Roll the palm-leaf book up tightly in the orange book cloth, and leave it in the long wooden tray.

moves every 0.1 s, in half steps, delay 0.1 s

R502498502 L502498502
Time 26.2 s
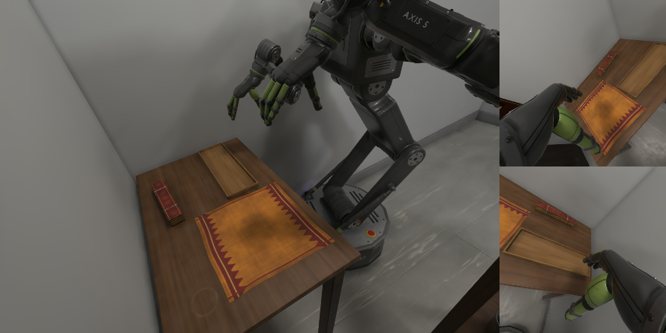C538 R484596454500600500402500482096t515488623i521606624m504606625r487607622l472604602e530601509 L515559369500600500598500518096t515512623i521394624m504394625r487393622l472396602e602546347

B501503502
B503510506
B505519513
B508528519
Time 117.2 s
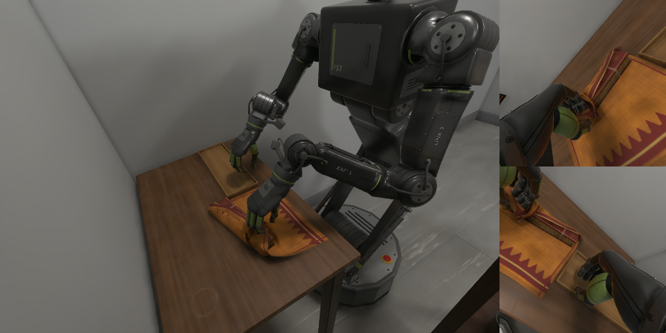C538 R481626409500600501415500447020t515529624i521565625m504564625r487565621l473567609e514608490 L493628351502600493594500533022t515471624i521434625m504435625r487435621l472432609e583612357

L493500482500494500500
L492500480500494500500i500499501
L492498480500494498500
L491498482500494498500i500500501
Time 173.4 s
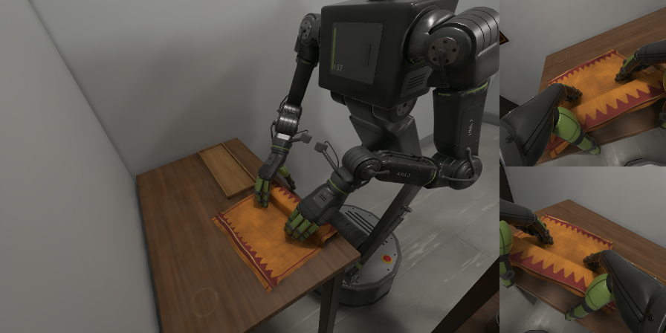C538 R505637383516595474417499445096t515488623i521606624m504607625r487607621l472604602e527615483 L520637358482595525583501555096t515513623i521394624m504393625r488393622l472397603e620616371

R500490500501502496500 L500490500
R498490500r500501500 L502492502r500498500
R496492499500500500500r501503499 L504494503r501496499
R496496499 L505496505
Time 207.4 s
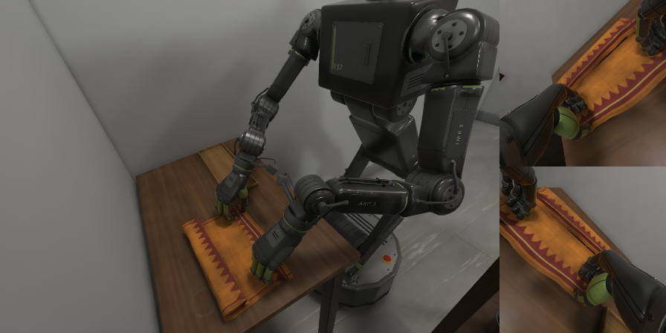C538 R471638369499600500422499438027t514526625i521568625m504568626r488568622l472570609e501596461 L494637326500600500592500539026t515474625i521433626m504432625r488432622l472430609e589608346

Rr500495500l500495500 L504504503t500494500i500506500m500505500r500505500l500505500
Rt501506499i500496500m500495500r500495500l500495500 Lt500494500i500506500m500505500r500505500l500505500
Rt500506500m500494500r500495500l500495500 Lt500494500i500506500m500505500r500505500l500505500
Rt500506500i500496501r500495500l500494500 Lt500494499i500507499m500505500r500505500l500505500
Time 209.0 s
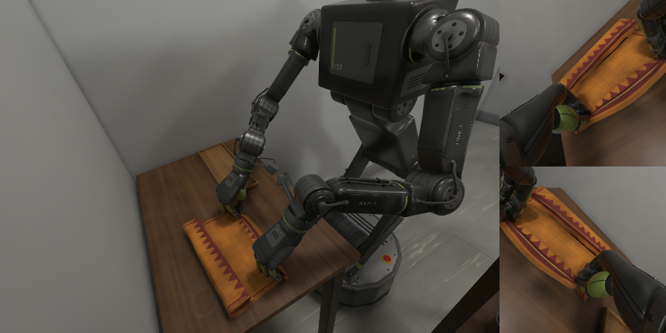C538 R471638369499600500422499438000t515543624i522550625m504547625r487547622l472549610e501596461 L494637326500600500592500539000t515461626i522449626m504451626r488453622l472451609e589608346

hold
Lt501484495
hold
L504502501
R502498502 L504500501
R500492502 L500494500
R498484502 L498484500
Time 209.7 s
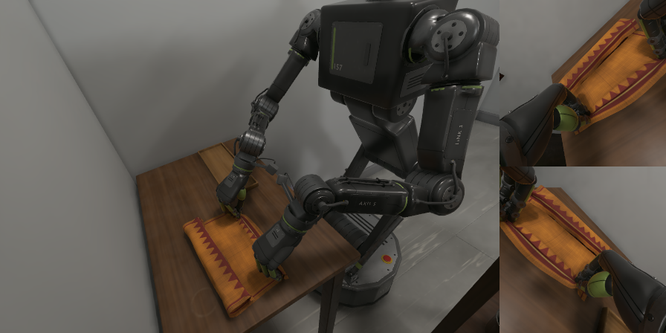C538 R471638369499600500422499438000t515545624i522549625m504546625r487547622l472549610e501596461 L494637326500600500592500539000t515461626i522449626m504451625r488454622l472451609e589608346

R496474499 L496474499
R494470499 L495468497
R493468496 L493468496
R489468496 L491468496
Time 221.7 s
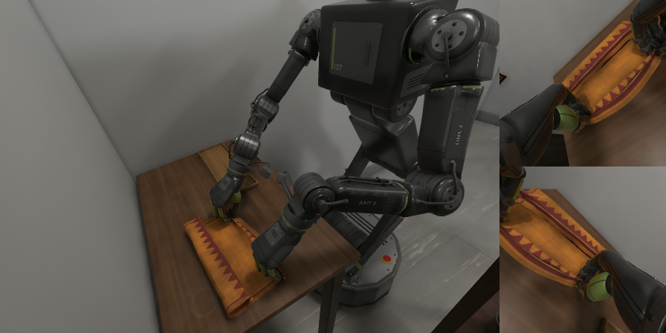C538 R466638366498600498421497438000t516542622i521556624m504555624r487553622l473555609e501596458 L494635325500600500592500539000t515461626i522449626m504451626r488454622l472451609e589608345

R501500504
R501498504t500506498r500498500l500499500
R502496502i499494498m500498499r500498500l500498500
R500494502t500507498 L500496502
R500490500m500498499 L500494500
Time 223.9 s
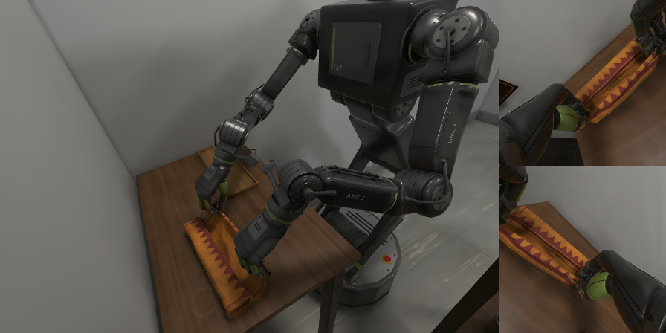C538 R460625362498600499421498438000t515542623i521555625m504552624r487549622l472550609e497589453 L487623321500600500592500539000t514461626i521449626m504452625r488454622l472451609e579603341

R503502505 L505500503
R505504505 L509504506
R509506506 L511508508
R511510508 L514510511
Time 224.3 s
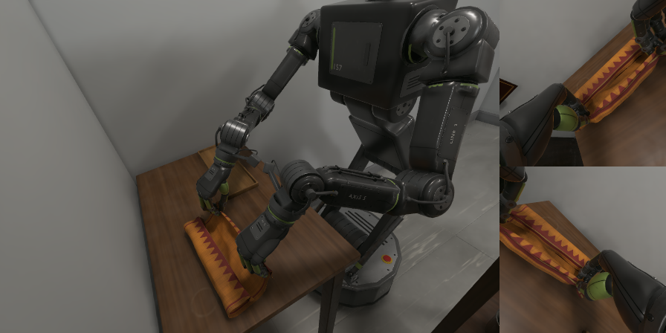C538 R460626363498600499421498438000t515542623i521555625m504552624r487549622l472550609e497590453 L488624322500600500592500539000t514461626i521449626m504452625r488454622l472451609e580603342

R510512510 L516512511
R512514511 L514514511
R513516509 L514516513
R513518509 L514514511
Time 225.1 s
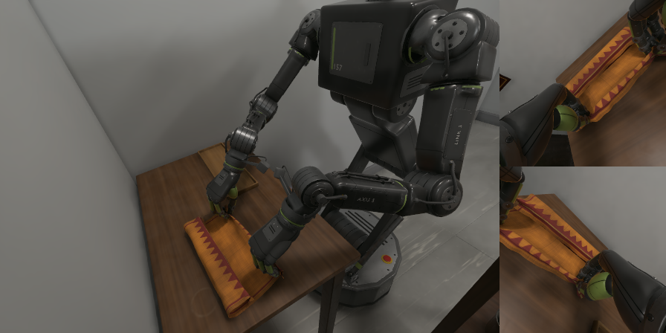C538 R465633366498600499421498438000t515542623i521555625m504552624r487549622l472550609e500594457 L493632325500600500592500539000t514461626i521449626m504452625r488454622l472451609e587607344

R504514503 L504516503
R502512502 L502512502
R500508502 L502508502
R500504502 L501502504500498500500
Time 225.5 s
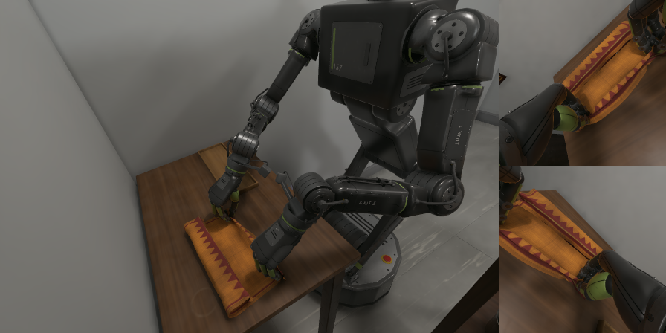C538 R465637366498600499421498438000t515542623i521555625m504552624r487549622l472550609e501595457 L494636325500600500592500539000t514461626i521449626m504452625r488454622l472451609e589608345

L501500504
L502498502500500500500
L502498502
R502498500
hold
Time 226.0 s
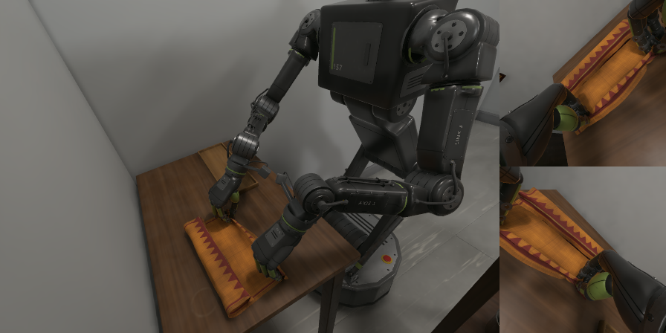C538 R465637366498600499421498438000t515542623i521555625m504552624r487549622l472550609e501596457 L494636325500600500592500540000t514461626i521449626m504452625r488454622l472451609e589608346

hold
R502494502
R500492502
R498486502500500498500
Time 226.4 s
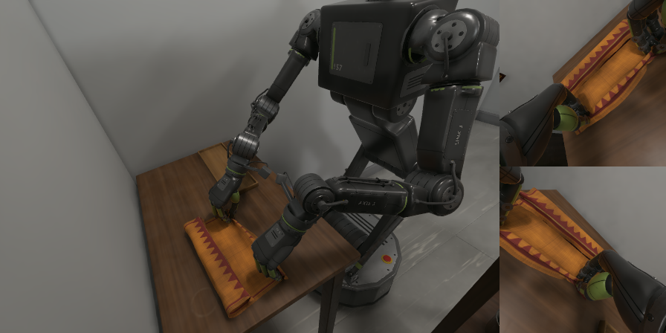C538 R466637366498600499421498438000t515542623i521555625m504552624r487549622l472550609e501596457 L494636325500600500592500540000t514461626i521449626m504452625r488454622l472451609e589608346

R497480504
R498476502e486486497
R496474501
R494474501
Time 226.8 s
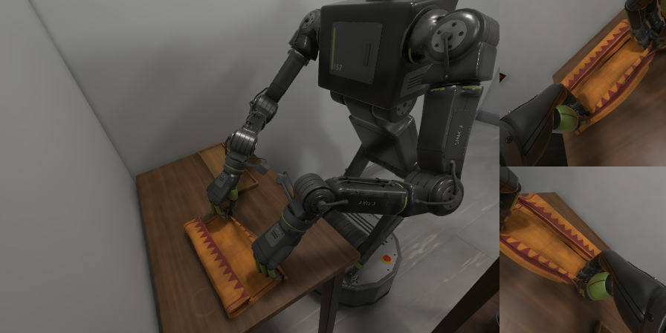C538 R465634365499600499421499438000t515542623i521555625m504552624r487549622l472550609e499594457 L494636325500600500592500540000t514461626i521449626m504452625r488454622l472451609e589608346

R492476498
R489492496
R485508493
R485514493
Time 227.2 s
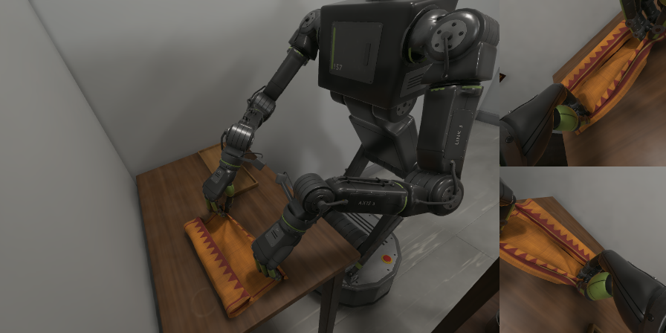C538 R463630364499600499421499438000t515542623i521555625m504552624r487549622l472550609e498592455 L494636325500600500592500540000t514461626i521449626m504452625r488454622l472451609e589608346

R487514493
R489516496
R490516498
R493512496
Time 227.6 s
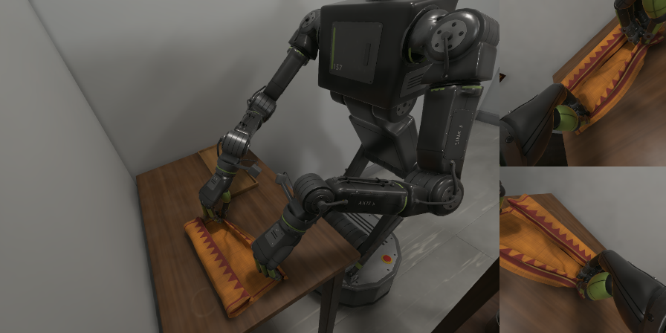C538 R460634362499600499421499438000t515542623i521555625m504552624r487549622l472550609e498591453 L494636325500600500592500540000t514461626i521449626m504452625r488454622l472451609e589608346

R495508497
R496506499
hold
R501500504
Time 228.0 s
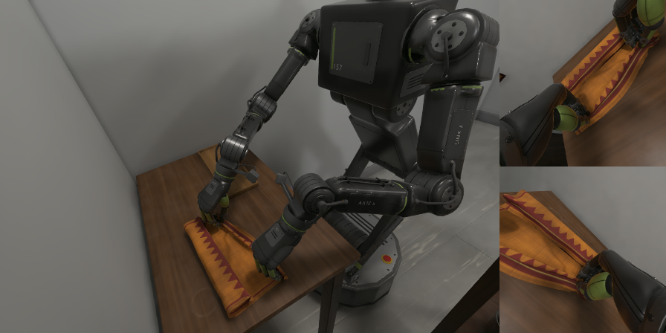C538 R458637361499600499421499438000t515542623i521555625m504552624r487549622l472550609e499591451 L494636325500600500592500540000t514461626i521449626m504452625r488454622l472451609e589608346

hold
hold
hold
R500500502500500502500
R501500504497500504500 L502500502497500504500
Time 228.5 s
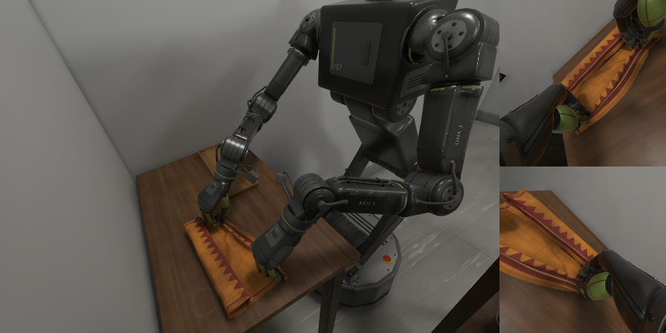C538 R458637361499600499421499438000t515542623i521555625m504552624r487549622l472550609e499591452 L494636325500600500592500540000t514461626i521449626m504452625r488454622l472451609e589608346

R501502504497500505500 L502502502497500505500
R501502504497500505500 L504502503496500507500
R502500502495500505500 L504502501496500507500
R502500502
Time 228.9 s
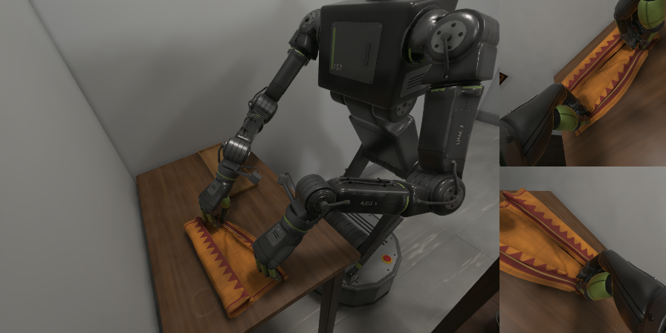C538 R458638362495600497421495438000t515542623i521555625m504552624r487549622l472550609e500592453 L494637326496600498592504540000t514461626i521449626m504452625r488454622l472451609e591609347

R502500502497500504500 L502500502500500502500
R500500502
hold
hold
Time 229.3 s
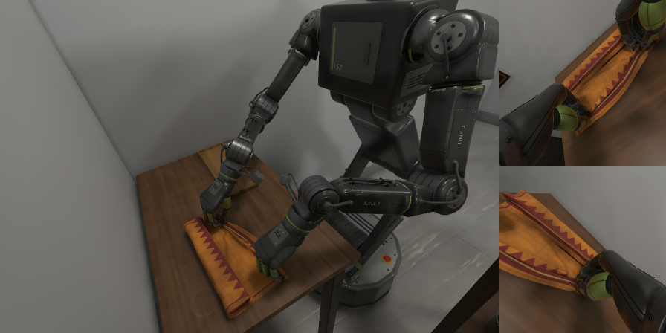C538 R458638361493600495422491439000t515542623i521555625m504552624r487549622l472550609e500593454 L494637325494600498592507540000t514461626i521449626m504452625r488454622l472451609e592609347

hold
R501498504t501506498i499495498m500499500r500502500l500502501 Lt502485494i500508497m500501498r500498500l499498500
Rt500497500i500502499m500506500r500508500l498507501 Lt501496497i500497500m500493500r499489501l498491501
R505498505t500487502i500510500m500513501r500516500l499516501 Lt501510499i500486500m500483500r499481500l499480501
R509498508t500483502i500513500m500513500r500519501l500518500 L502500502498500502500t501514499i500482500r500484500l501484500
R513498509t500483502i500512501m500511501r500512500l501513499 Lt501516500i500483499m500487500r501491499l501488499
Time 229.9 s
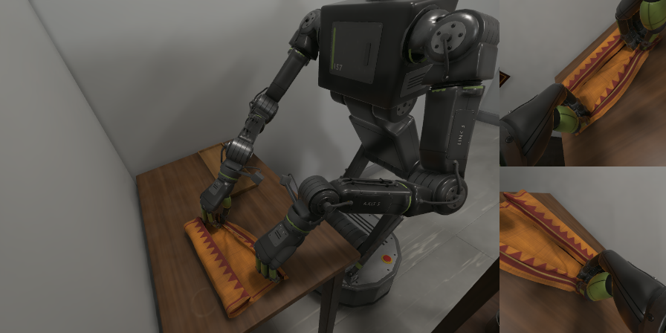C538 R459638362493600495422491439008t515537623i521560625m504560625r487559622l471561610e500594455 L494637325494600497592507540006t515463624i521444627m504441625r487441622l471438610e592609347

R516500511t500485501i500506500r500506500l501507499 L503498505t500514500i500491499m500493500r501493500l501493499
R518502512498500502500t500488500 L503498505500500502500t500511500r500495500
R520502512t500491500l501501500 Lt500508500
R520502512 L502500502
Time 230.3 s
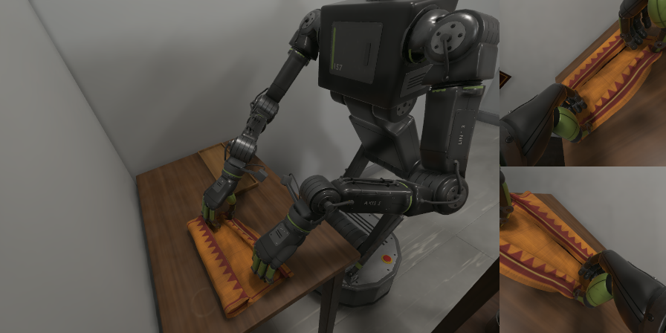C538 R461638363492600494421490439029t515524624i521568625m504568626r487568622l472571609e501595457 L494637326493600497591508540030t515476624i521431625m504432625r488432622l472429609e593610347

R518504512 L502500502500500502500
R518504514500498502500t500498501 Lt500502501
R520504514 L504500503t500501501
R518504512t500498501 L503500505498500502500t500500501
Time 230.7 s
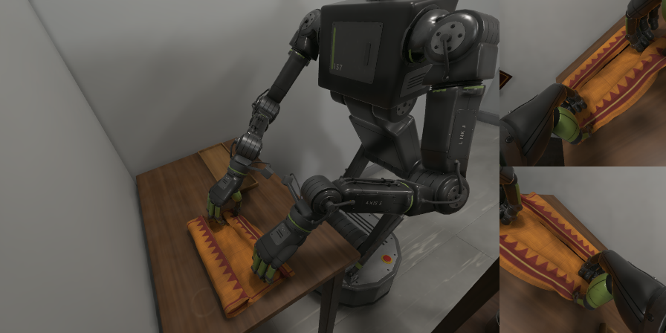C538 R465637366491599494422489438032t515522624i521569625m504568626r487569622l473571609e502597460 L494637326492600497591509540033t515479623i521431625m504431625r487431622l472428609e594610348

R516504511t500498501 Lt500499501
R516504511498500500500t500498501
R513504509m500499500r500497500l500497500 L504500503t500499501
R509504506t500504499i500497499m500497499r500494500l500494500 L504502503500500502500t500499501
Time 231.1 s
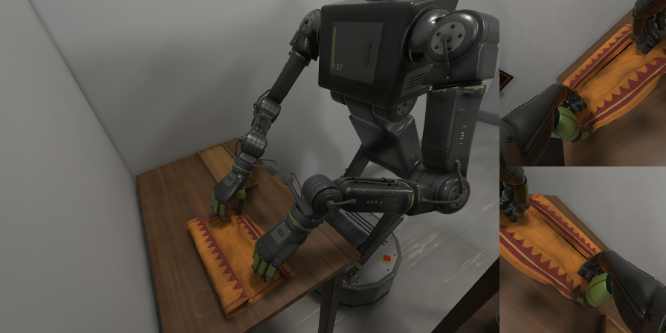C538 R468637368491599493422489438029t515524624i521569625m504568626r487569622l473571609e503599462 L495637326491600496591510540032t515478624i521431625m504431625r487431622l472428609e594610348

R507502505t501509498i500495499m500496499 L502500502t500499500
R505502503500500502500l500496500
R502500500500500502500t500505499r500498500 Lt500499500
R502498500t500500501m500499500r500498500l500498500
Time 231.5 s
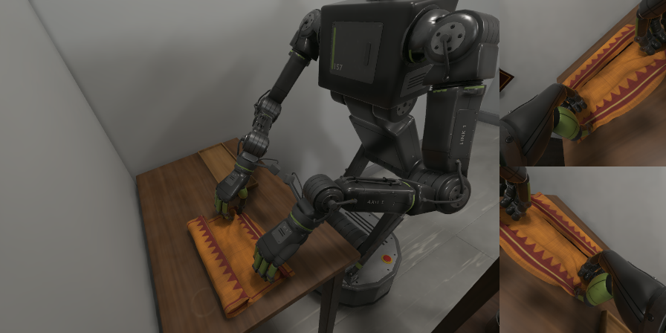C538 R469638369490599493422488438018t516532623i521564624m504565625r487563622l472565609e504600463 L495637326491599496591510540030t515476625i521431625m504431625r487431622l472428609e595610348

Rt499497501i500501501l500498500
Rr500498500
R502498502498500502500t500496501m500499500r500498500l500498500 Lt501498499
R502500502497500505500t500497501
R502500502496500507500t500497501
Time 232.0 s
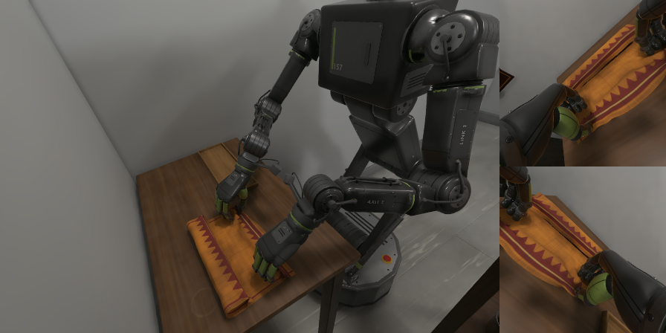C538 R469638368490599492422487438018t515531623i521565625m504564625r487560622l472562609e504600464 L495637326491599496591510540030t515476625i521431625m504431625r487431622l472428609e595610348

R504500503494500509500l500499500
R505500505492500511500r500499500
R507502505491500513500
R507502505494500511500
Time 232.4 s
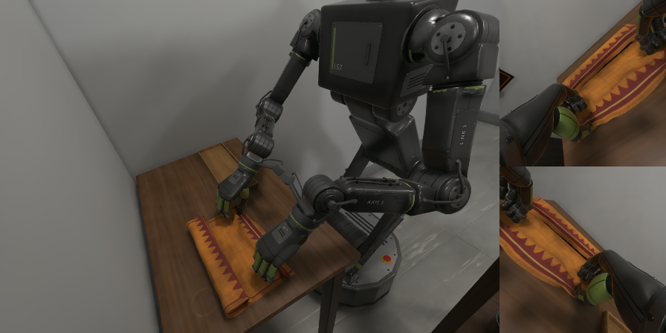C538 R469637368483598488423479439019t515530624i521565625m504563625r487559622l472561609e505601466 L495637326491599496591510540028t515475624i521431625m504431625r487431622l472428609e595610348

R507504507496500509500 Lt500500501
R507504507496500507500
R507502507
R507504505 Lt500501500
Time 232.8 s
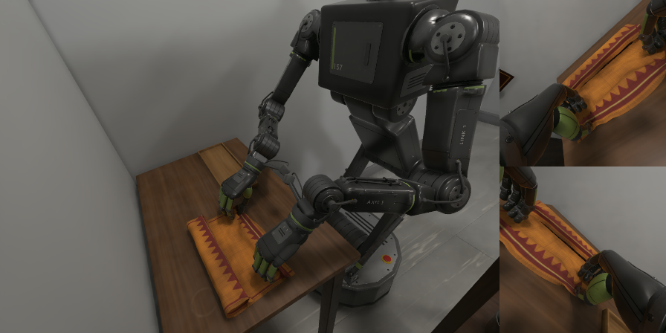C538 R470637369476596484425471440017t515532623i521565625m504563625r487559622l472561609e507603468 L495637326490599496591510540028t515474625i521431625m504431625r487431622l472428609e595610348

R507504505
hold
hold
hold
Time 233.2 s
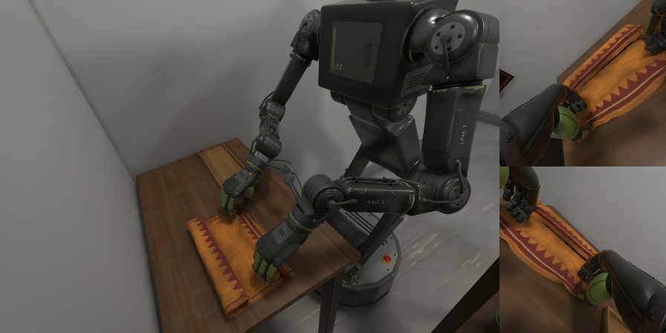C538 R471637369476596484425471440016t515533623i521565625m504563625r487559622l472561609e508604469 L495637326490599496591510540028t515475624i521431625m504431625r487431622l472428609e595610348

R501500504 L500496500t500501500
R501494504 L500492500
R501486504 L500482502
R500478502 L500474502
R500476502t500496500i500503500m500505500r500507499l501508500 L498476502
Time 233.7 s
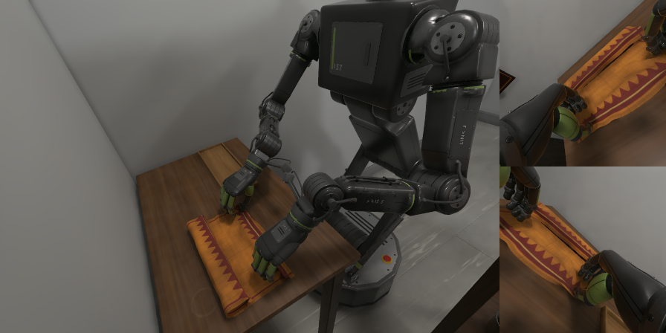C538 R471636370476596484425471440020t515529624i521565625m504563625r487559622l472561609e508604469 L495635326490599496591511540029t515476624i521431625m504431625r487431622l472428609e594610348

R502498502 L502498502
Rr500507500l501508500
Rr500506500l500505500
hold
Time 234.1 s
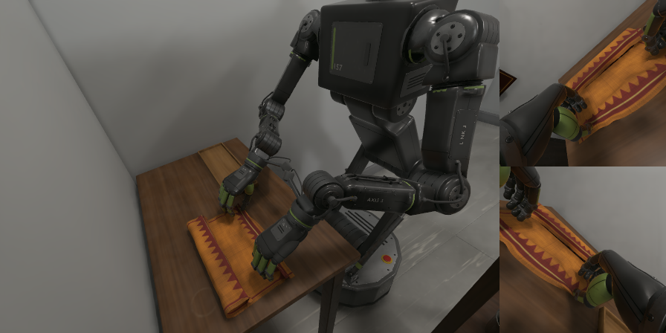C538 R471635370476596484425471440028t515525624i521568625m504568625r487566621l473569609e507604469 L495634326490599496591511540029t515476624i521431625m504431625r487431622l472428609e594610347

hold
R499496504 L500496502t500502500i500497500m500497500r500497500l500498500
R499492506500500498500 L495490503t500514500i500485500m500485500r500485500l500486500
R496484509 L491482504500498498500t500519500i500481500m500483500r500484500l501483500
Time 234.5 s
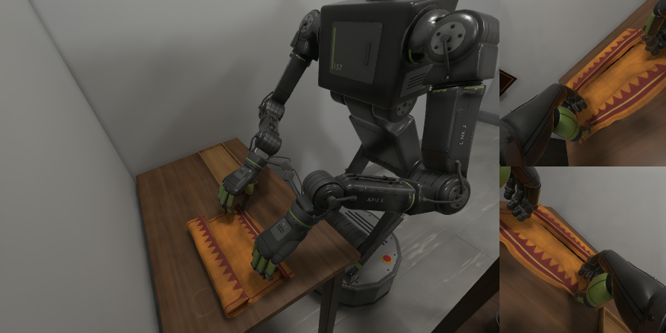C538 R471635370476596484425471440028t515525624i521568625m504568625r487569621l473571609e507604469 L494634326490599496591511540032t515477624i521430625m504430625r487429622l472427609e594610347

R495476513501502496500 L485474505m500484500r500486500
R496468518501502494500 L478468508500496498500m500492500r500492499
R496466522501502494500 L473466511500496498500l500498499
R493468525503502495500 L467470514501496496500r500498500
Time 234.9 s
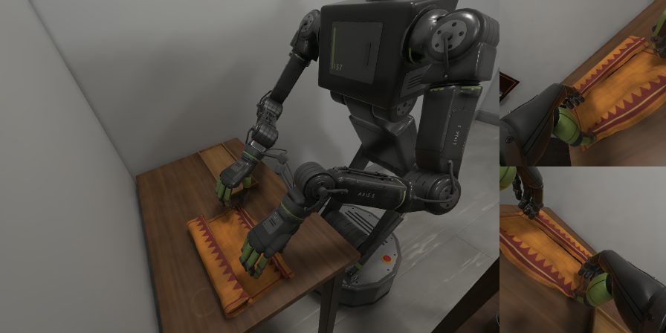C538 R470629373479597485424474441028t515525624i521568625m504568625r487569621l473571609e506603471 L490628327492600496590509542067t515494624i521412625m504412625r487412622l473411609e589609347

R492472529504502493500 L458478514501494496500
R492476531504504493500 L452484515503494496500l500501501
R494482531505504495500 L449488519503494496500
R496486532505502497500 L449490520501496496500l500501501e447476502
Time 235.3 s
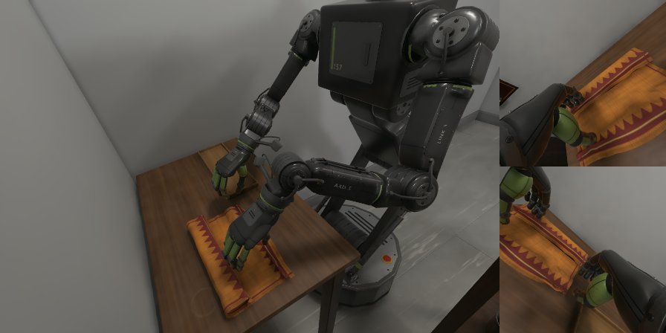C538 R468624379484598488421480442028t515525624i521568625m504568625r487569621l473571609e503601474 L481624330495600498589505546068t515495624i521412625m504411625r487411622l473410609e577606348

R496488532503502496500 L452494517501496496500l499499500e453470489
R495488534503502495500 L450496517502496498500e454468487
R495488534503502496500 L450500517502496498500e455468491
R495490534502504498500 L450500515500496498500e455466491
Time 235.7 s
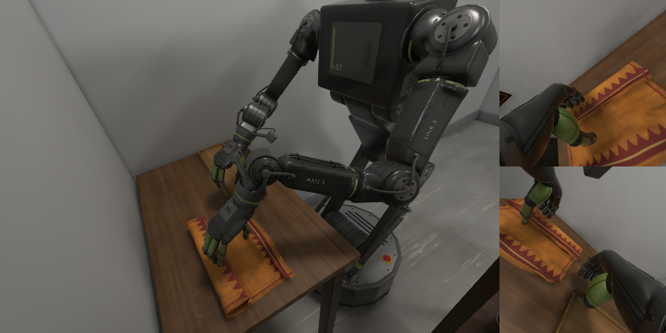C538 R467622386487599491420484443028t515525624i521568625m504568625r487569621l473571609e501600478 L469624334498600499587502549068t515495624i521412625m504411625r487411622l472410609e566600347

R496492530500504498500e492492521 L453498513e458464494
R497492528500504498500 L462500509500498500500
R497492524 L468502506502498500500
R500496518502502498500 L476502506
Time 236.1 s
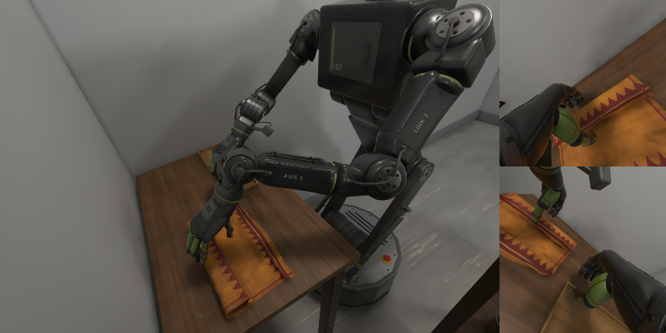C538 R466620393488599492418485445028t515525624i521568625m504568625r487569621l473571609e500599483 L459624336500600499586501550068t515495624i521412625m504411625r487411622l472409609e557593347

R500496512 L483498503500500500500
R500498508500502500500 L489500502
L496500501
hold
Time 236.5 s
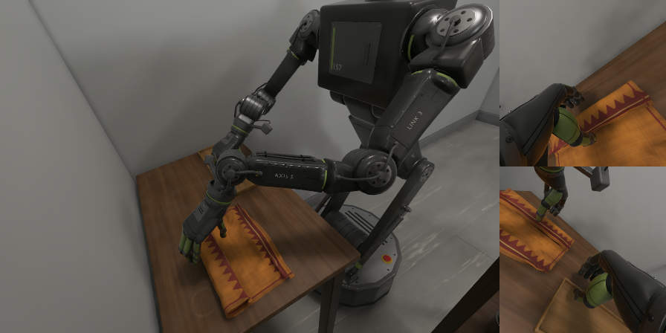C538 R466620395488599492417486446028t515525624i521568625m504568625r487569621l473571609e500598486 L455625337500600500586500551068t515495624i521412625m504411625r487411622l472409609e552590349

R502498500
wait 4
L502498498
R504498499
hold
R502498500
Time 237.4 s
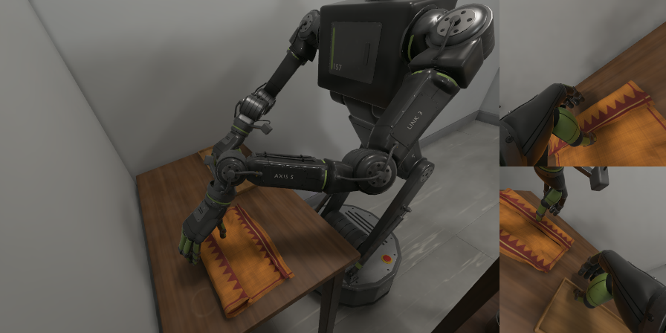C538 R466620395488599492417486446028t515525624i521568625m504568625r487569621l473571609e500599486 L455625336500600500586500551068t515495624i521412625m504411625r487411622l472409609e552590349

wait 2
L502502500
L502506500
L502512502
L502518502
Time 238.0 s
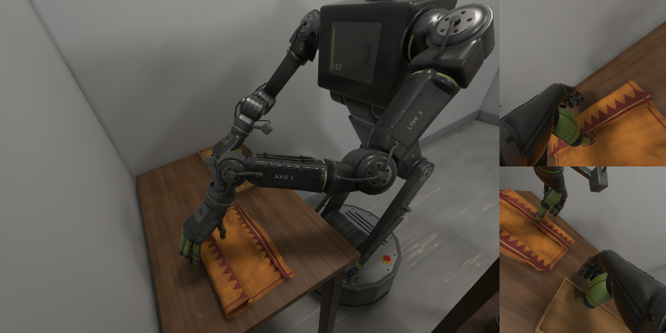C538 R466620395488599492417486446028t515525624i521568625m504568625r487569621l473571609e500599486 L455626336500600500586500551068t515495624i521412625m504411625r487411622l472409609e552590349

L502522500500498500500
L500520500
L502518500
L502516500
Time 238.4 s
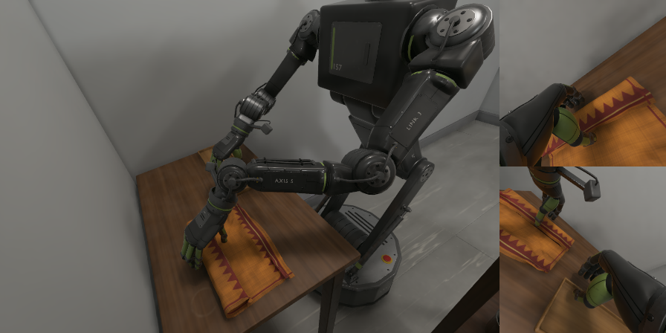C538 R466620395488599492417486446028t515525624i521568625m504568625r487569621l473571609e500599486 L455631336500600500586500551068t515495624i521412625m504411625r487411622l472409609e553591350

L502510500
L502504500
hold
hold
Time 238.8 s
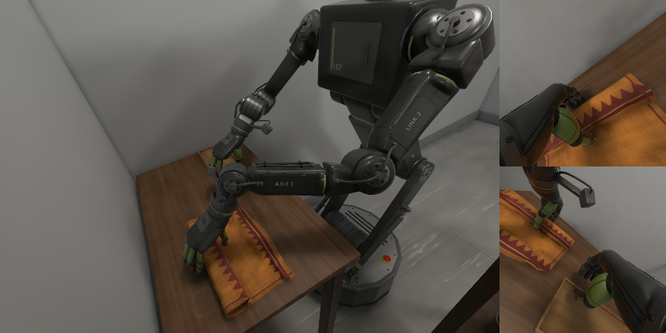C538 R466620395488599492417486446028t515525624i521568625m504568625r487569621l473571609e500599486 L455634336500600500586500551068t515495624i521412625m504411625r487411622l472409609e553592350

hold
Lt500488500i500513500m500512500r500511500l500512500
Lr500512500
Lt500489500i500512500m500512500r500512500l500511500
Lt500497500
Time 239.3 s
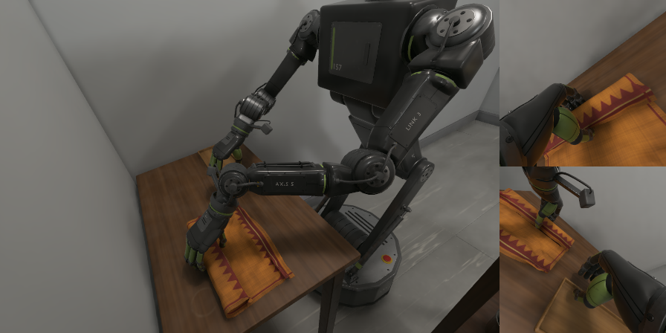C538 R466620395488599492417486446028t515525624i521568625m504568625r487569621l473571609e500599486 L455634336500600500586500551048t515485624i521423625m504422626r487421622l473421609e553592350

Lt500498500i500503500m500504500r500504500l500502500
L502498500t500497500
Lt500495500
hold
Lt500494499i500503499m500503499r500507500l500506500
Lt501489498i500506499m500504499
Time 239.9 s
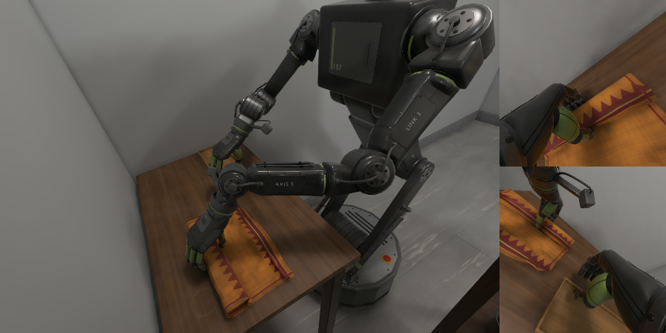C538 R466620395488599492417486446028t515525624i521568625m504568625r487569621l473571609e500599486 L455634336500600500586500551045t515485625i521425625m504425626r487425622l473424609e553592350

Lt501485498i500508499m500505499
Lr501504499
Lt500484498r501505498
Lm500504499l500501500
Lm500505499r500504499
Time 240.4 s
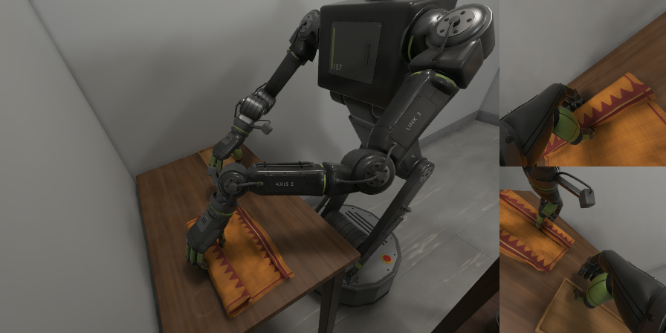C538 R466620395488599492417486446028t515525624i521568625m504568625r487569621l473571609e500599486 L455634336500600500586500551044t516486625i521426625m504426626r487427622l473429609e553592350

Lr500503499
hold
L502498500500500502500
hold
L504496503497500505500r500502499
L505496503494500511500
